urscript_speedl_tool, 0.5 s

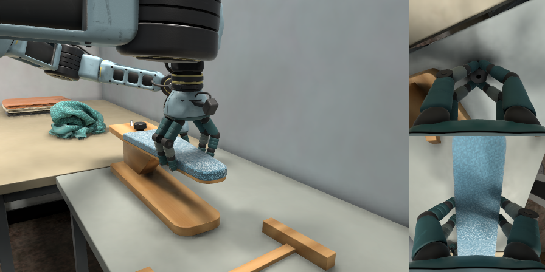R -31 204 617, 0 100 0, -84 0 -55, 62, tips 19 -38 131, 19 41 132, -19 43 131, -19 -42 131. L -87 316 951, 0 100 0, 98 0 21, 0, tips 21 10 129, 19 -4 128, -19 -5 129, -19 6 128. Base. Camera 1115, 0 25 97, 100 -1 0

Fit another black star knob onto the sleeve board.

speedl(in_tool([0.000, 0.000, 0.000, 0.00, 0.00, 0.00]), a=5) # right
rq_move(146) # right
set_thumb([0.000, 0.000, 0.000]) # right
set_index([0.000, 0.000, 0.000]) # right
set_middle([0.000, 0.000, 0.000]) # right
set_ring([0.000, 0.000, 0.000]) # right
speedl(in_tool([0.002, 0.002, -0.102, 0.00, 0.00, -0.08]), a=5) # left
rq_move(255) # left
set_thumb([0.001, -0.004, -0.003]) # left
set_index([0.000, 0.003, -0.004]) # left
set_middle([0.000, 0.003, -0.003]) # left
set_ring([0.000, -0.003, -0.002]) # left
set_base([0.000, 0.000, 0.000])
